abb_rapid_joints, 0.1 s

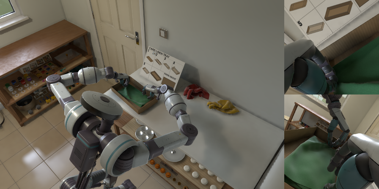R joints 109 18 -81 83 118 -45 -48, 725 243 838, -9 40 -91, -5 91 40, 29, tips 21 33 153, 30 83 155, 6 83 155. L joints 105 86 -77 114 65 -48 33, 690 488 832, 5 0 -100, -100 6 -5, 0, tips 22 -55 151, 29 -65 153, 6 -68 153. Torso joints 308. Base. Camera -260 -816 2293, 47 53 -71, 71 -70 -6
T_ROB_R: MoveAbsJ [108.6,18.3,-80.9,82.9,117.9,-44.6,-48.2], vmax, fine, tool0;
T_ROB_R: g_MoveTo 29.3;
T_ROB_R: Set_thumb [21.3,33.4,153.1];
T_ROB_R: Set_index [29.8,82.8,154.6];
T_ROB_R: Set_middle [5.9,83.3,154.6];
T_ROB_L: MoveAbsJ [104.7,86.3,-77.3,113.7,65.1,-48.1,33.1], vmax, fine, tool0;
T_ROB_L: g_MoveTo 0.0;
T_ROB_L: Set_thumb [22.1,-54.6,150.7];
T_ROB_L: Set_index [29.5,-65.4,152.9];
T_ROB_L: Set_middle [6.0,-67.7,152.9];
Set_torso [307.8];
Set_base [0.0,0.0,0.0];

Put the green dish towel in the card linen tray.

T_ROB_R: g_MoveTo 29.5;
T_ROB_R: Set_thumb [21.4,33.1,153.2];
T_ROB_R: Set_index [29.7,82.6,154.6];
T_ROB_R: Set_middle [5.9,83.4,154.5];
T_ROB_L: MoveAbsJ [104.8,85.2,-77.0,112.5,65.2,-48.5,32.7], vmax, fine, tool0;
T_ROB_L: Set_thumb [22.9,-62.0,148.0];
T_ROB_L: Set_index [29.5,-59.3,150.8];
T_ROB_L: Set_middle [6.1,-64.7,151.9];
Set_base [-0.1,0.0,0.0];
